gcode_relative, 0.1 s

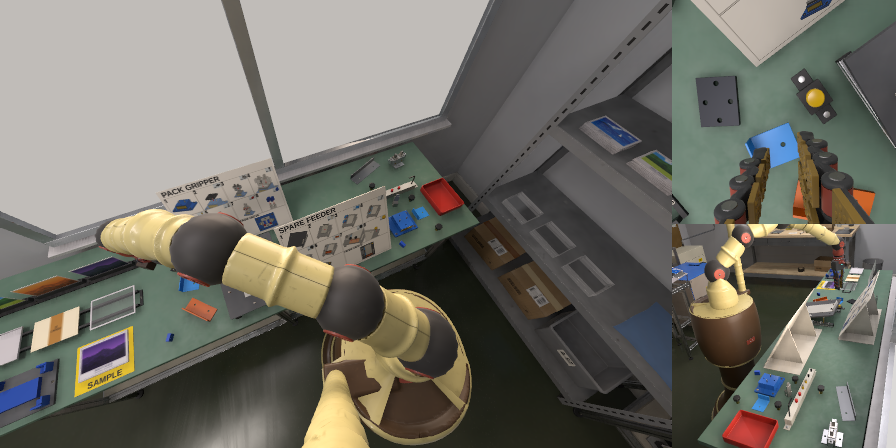R 375 699 141, 4 4 -100, -30 -95 -5, 24. Base. Camera 40 193 952, 47 -7 -88, -13 -99 1

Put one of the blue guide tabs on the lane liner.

G91 G1 X-5.8 Y13.5 Z-3.6 A-0.5 B0.5 C4.1 S24.0
